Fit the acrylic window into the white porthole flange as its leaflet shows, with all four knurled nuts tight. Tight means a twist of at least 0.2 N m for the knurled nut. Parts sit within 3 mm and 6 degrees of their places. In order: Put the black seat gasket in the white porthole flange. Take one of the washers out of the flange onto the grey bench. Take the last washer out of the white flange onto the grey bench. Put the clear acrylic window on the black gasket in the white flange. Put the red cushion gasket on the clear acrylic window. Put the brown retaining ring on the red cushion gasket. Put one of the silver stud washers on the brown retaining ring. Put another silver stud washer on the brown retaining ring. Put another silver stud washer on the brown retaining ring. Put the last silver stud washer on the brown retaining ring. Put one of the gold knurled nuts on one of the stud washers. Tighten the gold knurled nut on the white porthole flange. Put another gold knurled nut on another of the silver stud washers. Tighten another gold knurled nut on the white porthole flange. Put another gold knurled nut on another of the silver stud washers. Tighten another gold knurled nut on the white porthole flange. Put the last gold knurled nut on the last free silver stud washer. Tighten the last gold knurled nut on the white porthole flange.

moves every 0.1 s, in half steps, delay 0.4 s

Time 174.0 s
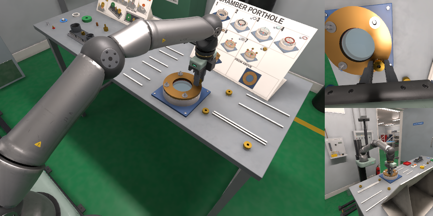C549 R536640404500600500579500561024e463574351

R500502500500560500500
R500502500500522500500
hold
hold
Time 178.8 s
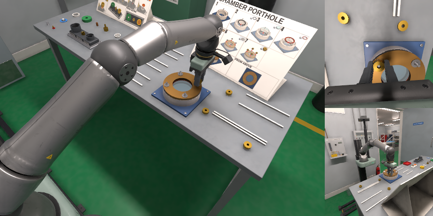C549 R536640404500600500426500432025e471570342

R500500502500606500500
R500500502500606500500
R500500502500606500500
R500500502500606498500
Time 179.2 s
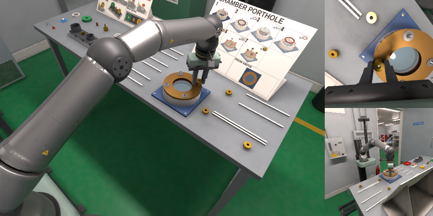C549 R536640404500600500400500506025e469570345

R500500502500608498500
R500500502500606500500
R500500502500606500500
R500500502500606500500
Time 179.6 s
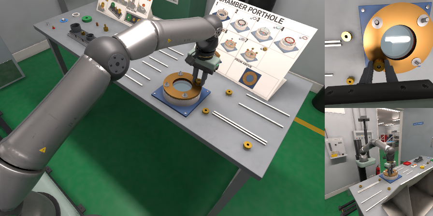C549 R536640404500600500435500576025e467571347

R500500502500606500500
R500500502500604498500
R500500502500606498500e486508514
R500500502500606500500
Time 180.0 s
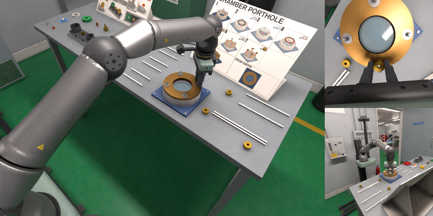C549 R536640404500600500511500599025e465573349

R500500500502606500500
R500500500502606500500
R500502500500606500500
R500500500500598500500
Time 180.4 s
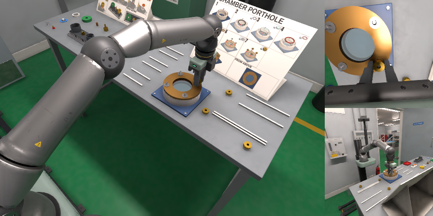C549 R536640404500600500580500561025e463574351

R500500500500560500500
R500500500500522500500
hold
hold
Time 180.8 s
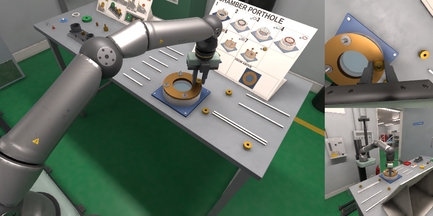C549 R536640404500600500599500485025e462575353

R500500500500486500515
R500500500500466500509
R500500500500436500500
R500500500500410500500
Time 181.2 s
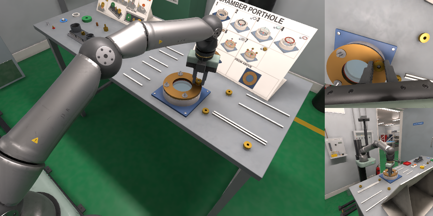C549 R536640404500600500594500467025e462575353

R500500500500398498500e504496497
R500500500500394500500
R498500500500394500500
R502500500500394500500
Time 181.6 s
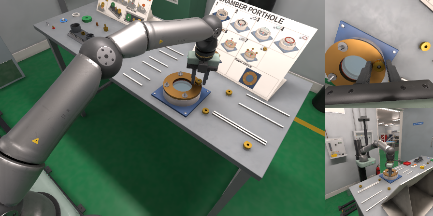C549 R536641404500600500599500513034e463574352

R500500500500394500500
R500500500500394500500
R500498498500394500500
R500500500500394500500
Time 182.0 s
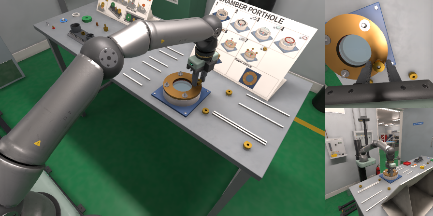C549 R536641404500600500567500574034e464573350

R500502502500394500500
R500500500500396498500e504496497
R500500500500396498500
R498500500498394500500
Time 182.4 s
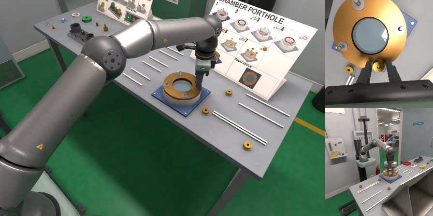C549 R536640404500600500493500600034e466572348

R500500500498394500500
R502500500500396500500
R500498500500394500500
R500500498500394500500
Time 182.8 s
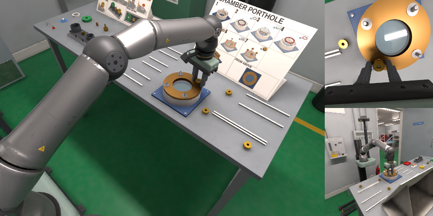C549 R536641404500600500423500564034e467571346

R500500500500394500500
R500500500500394500500
R500500500500396500500
R500500500500396500500
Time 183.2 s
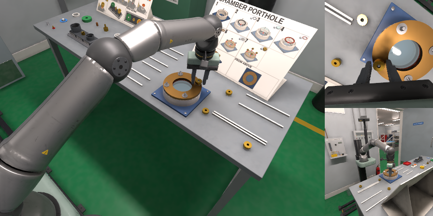C549 R536641404500600500401500488034e470570343

R500500500500394500500
R500502500500394500500
R500500500500396500500e505500495
R500500500500402500500
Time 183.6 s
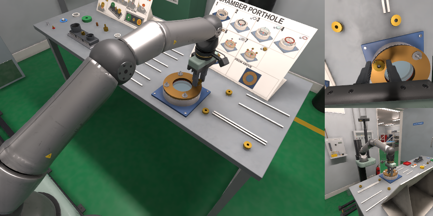C549 R536640404500600500440500420034e472570341

R500500500500438500500
hold
hold
hold
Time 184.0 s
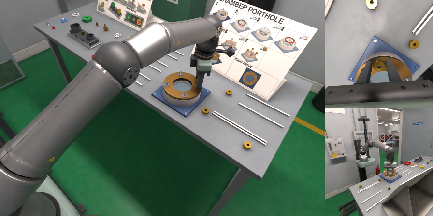C549 R536641404500600500515500401034e474570339

R500500500500514500478
R500500500500532500500
R498500502500562500500
R498500502500588500500
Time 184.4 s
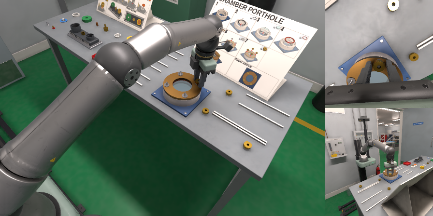C549 R536641404500600500533500405034e474570339

R498500502500600500500
R500500502500602500500
R500500502500602500500
R498500502500602500500
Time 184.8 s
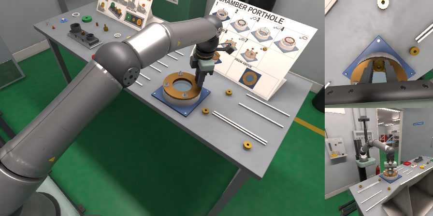C549 R536641404500600500489500401025e473570340

R498500502500602500500
R498500502500602500500
R500500502500602500500
R500500502500602500500
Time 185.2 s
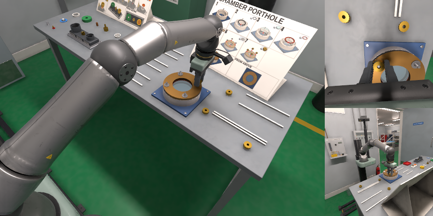C549 R536641404500600500429500430025e471570342

R500500502500602500500
R500500502500602500500e484506515
R500500502500602500500
R500500502500602500500
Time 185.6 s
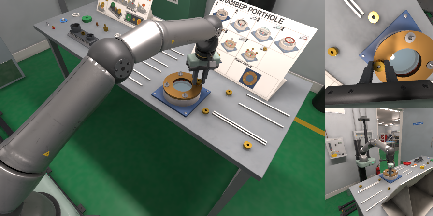C549 R536641404500600500400500500025e469570344

R500500502500602500500
R500500502500602500500
R500500502500602500500
R500500502500598500500
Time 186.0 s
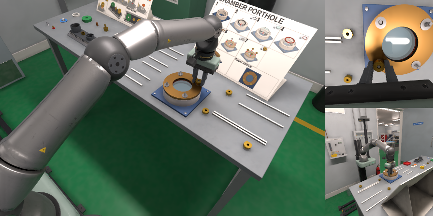C549 R536641404500600500429500570025e467571347

R500500502500572498500
R500500502500546498500
R500500502500536500500
R500500502500534500500
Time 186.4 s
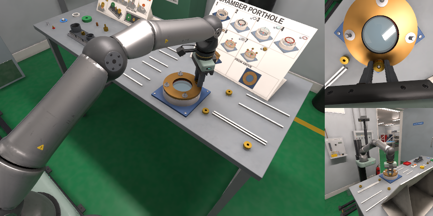C549 R536641404500600500499500600025e465572349

R500500502500532500500
R500500502500532500500
R500500502500532500500
R500500502500534500500
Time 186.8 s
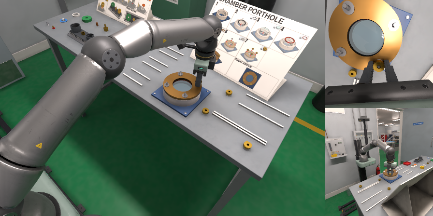C549 R536641404500600500535500594025e464573350

R500500502500534500500
R500500502502534500500
R500500500502534500500
R500500500500532500500
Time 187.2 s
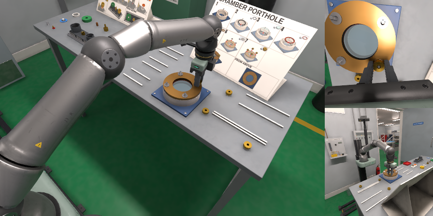C549 R536641404500600500557500582025e464573350

R500500500500532500500
R500500500500534500500
R502500500500534500500
R502500500500534500500
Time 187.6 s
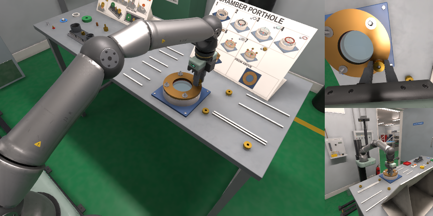C549 R536641404500600500576500565024e463573351

R502500500500536500500
R500500500500532500500
R500500500500520500500e493504507
hold
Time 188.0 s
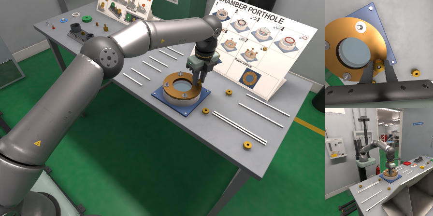C549 R536641404500600500589500545024e463574351

R500500500500504498500
hold
hold
R500500500500512500500
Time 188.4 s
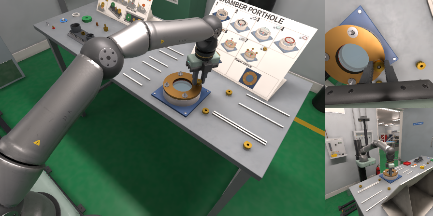C549 R536641404500600500596500529025e462575352

R500500500500524500500
R500500500500528500500
R500500500500528500500
R500500500500526500500
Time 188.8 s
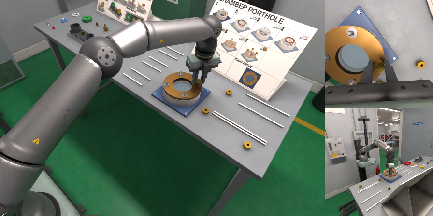C549 R536641404500600500597500525025e462575352

R500500500500524500500
R500500500500516500500
hold
hold
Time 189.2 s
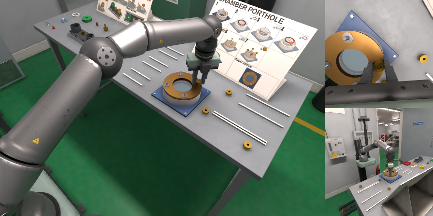C549 R536641404500600500600500508025e462575353

R500500500500500500515
R500500500500500500510
hold
hold
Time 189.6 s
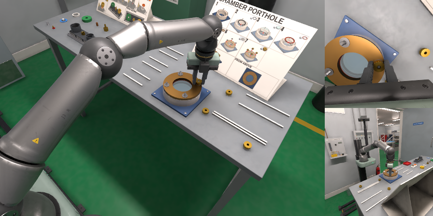C549 R536641404500600500600500499024e462575353

R500496498
R501476496500494500500
R501458492500482500503
R505468481500452500500
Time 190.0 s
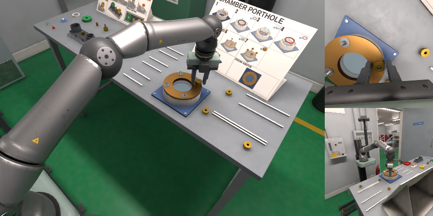C549 R536641404500600500600500498034e462575353

R507490468500422500500
R510500462500410500500
R510498462500408500500
R510498462500408500500
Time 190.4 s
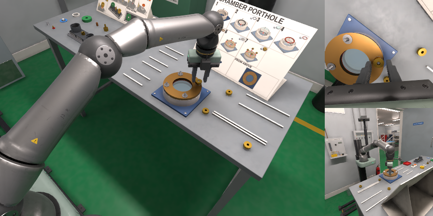C549 R537635402500600500599500517037e462572351

R509500460500408500500
R508500462500408500500
R510500462498408500500e505480479
R508500462498406500500
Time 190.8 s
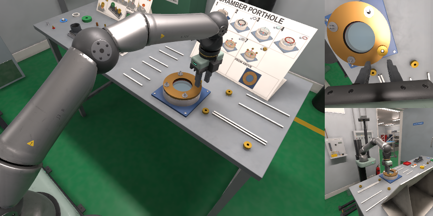C549 R538635394500600500571500570037e462564346

R508502462500408500500
R508508462500414500500
R509518468500422500500
R505532481500448500500
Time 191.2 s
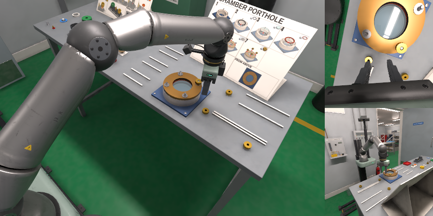C549 R540635386500600500508500600037e463559341

R503538491500478500500
R500526498500494500500
hold
hold
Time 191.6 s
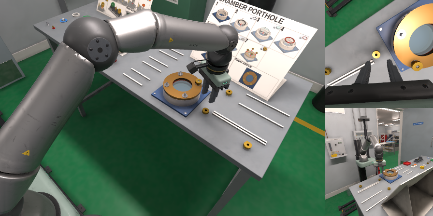C549 R542638378500600500449500586037e466556335

R500500500
hold
hold
R502522500
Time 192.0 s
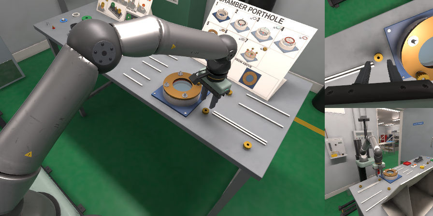C549 R542642378500600500445500583037e466556336

R502540500
R502544500
R500532502
R500526500
R500522500
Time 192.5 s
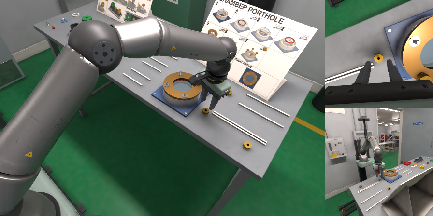C549 R542648378500600500445500583037e467558336

R500516500
R500512500
R500508500
R500506500
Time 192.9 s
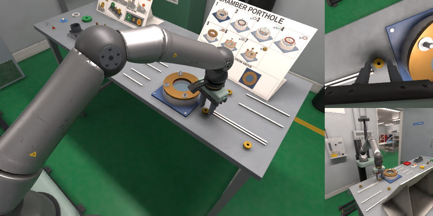C549 R542653378500600500445500583037e468560337

R500504500
hold
R500500500500500500475
hold
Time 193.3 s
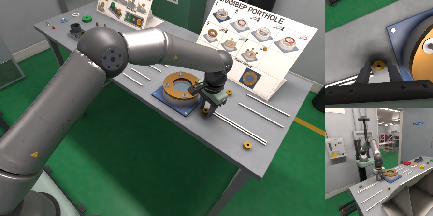C549 R542655378500600500445500583037e469561338

hold
hold
R500500500
hold
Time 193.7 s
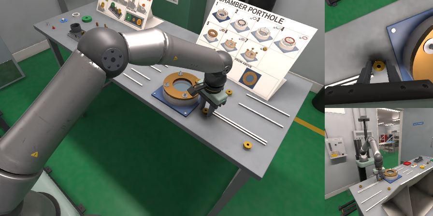C549 R542655378500600500445500583025e469561338

hold
R500474500
R500444500
R496416501500494500500
R493408505500482500500
R480418514500454500500
R466438518498426500500e476470490
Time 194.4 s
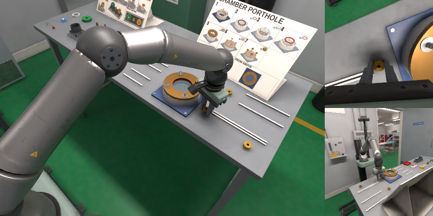C549 R542649378500600500445500583025e468559337

R459466523498412500500
R456488526500408500500
R457498523500408500500
R457500521500406500500
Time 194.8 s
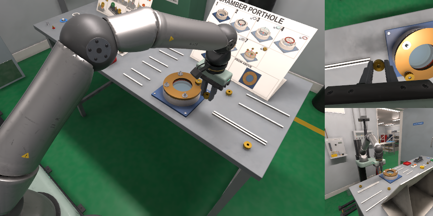C549 R538632380500600500420500560025e463551333

R457500523500406500500
R457500523500408500500
R456500526500406500500
R455500524500406500500
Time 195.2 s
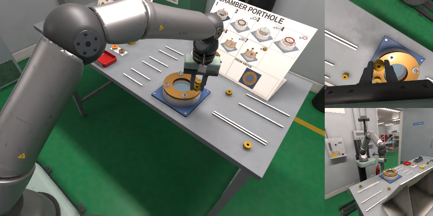C549 R527630386500600500401500484025e460547331

R457500523500406500500
R457500523500406500500
R458500525500406500500
R457500523500406500500
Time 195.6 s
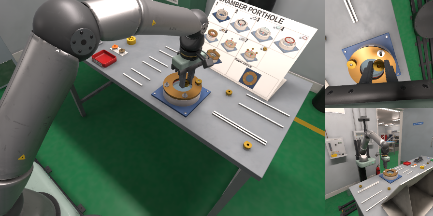C549 R519630391500600500429500429025e459544329

R457500523500408500500e494496499
R459502523500412500500
R468510517500434500500
R483520509500460500500
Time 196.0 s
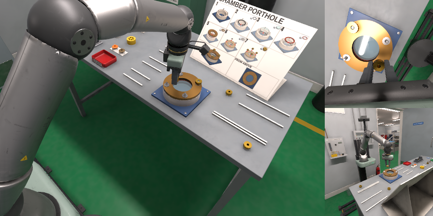C549 R509630397500600500494500400025e459543327

R492516503500482502500
hold
R500498500500500500500
hold
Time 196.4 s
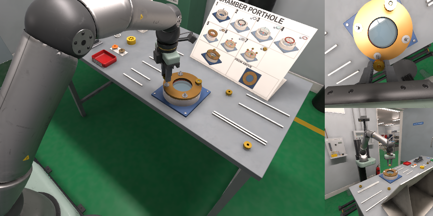C549 R503633400500600500543500410025e458543328

R500500502
R507506503
R509512505
R509512503
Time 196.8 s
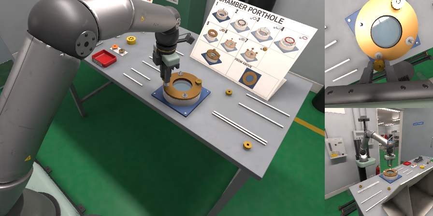C549 R502633401500600500545500411025e459543328

R504510501
R502508502
R502508502
R500506500
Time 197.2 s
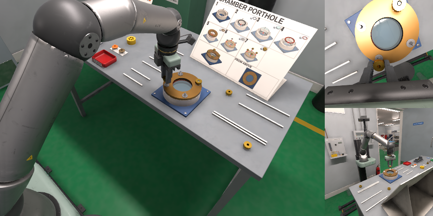C549 R504635401500600500545500411025e460545329

R500506500
R500508500
R500512500
R500514500
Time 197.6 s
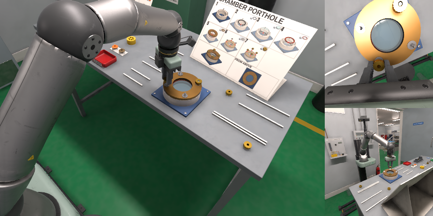C549 R504637402500600500545500411025e460546329

R500510500
hold
R500502502
hold
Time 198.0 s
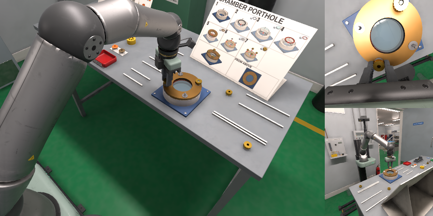C549 R504639401500600500545500411025e461547330

hold
R500502502500514500500
R500502502500532500500
R500502502500562500500
R500502502500592498500
R500502502500604498500
R500502500500606500500
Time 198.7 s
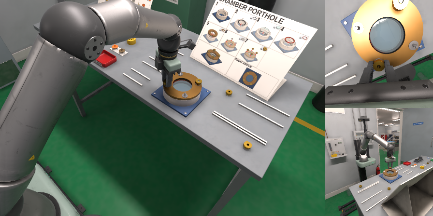C549 R504639401500600500535500406025e460547330

R500502500502606500500
R500502500500606500500
R500502500500606500500e473502521
R500502500500606500500
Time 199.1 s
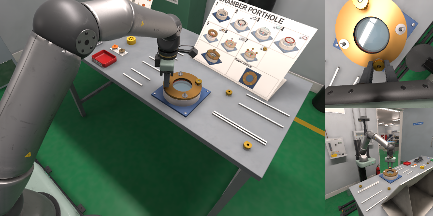C549 R504639401500600500472500404025e456546333

R500502500500606500500
R500502500500606500500
R500502500500606500500
R500502500500606500500
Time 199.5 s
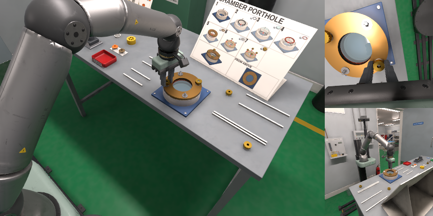C549 R504640401500600500407500464025e451546337

R500502500500604500500
R500502500500604500500
R498502500500606500500e473510523
R498502500500606500500
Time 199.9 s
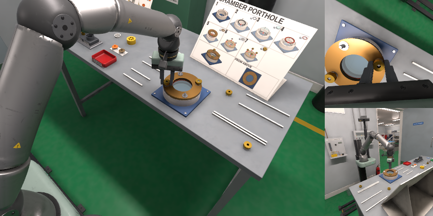C549 R504640401500600500406500533025e446547341

R498502500500606500500
R498502500500606500500
R498502500500604500500
R498502500500604500500
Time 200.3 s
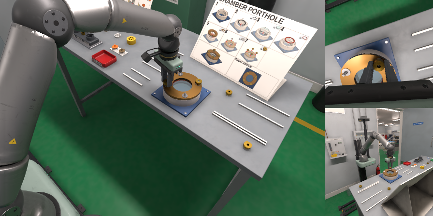C549 R504640401500600500458500591025e441549345

R498502500500606500500
R498502500500606500500e475518522
R498502500500606500500
R498502500500606500500
